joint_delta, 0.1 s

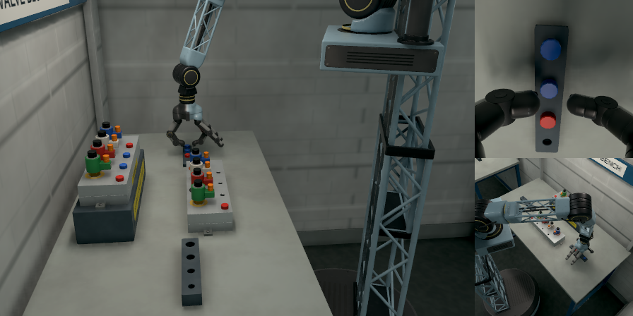R joints 27 72 22 99 -65 23 -157, 670 -104 41, 0 0 -100, -94 -33 0, 26, tips 0 -26 158, 30 125 157, 0 23 160, -30 125 157. Torso joints 828. Base. Camera 123 1445 684, 20 -90 -39, -97 -23 1

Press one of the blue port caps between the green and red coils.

R497500498500498498504501t500500500i500500500m500500500r500500500 B500500500
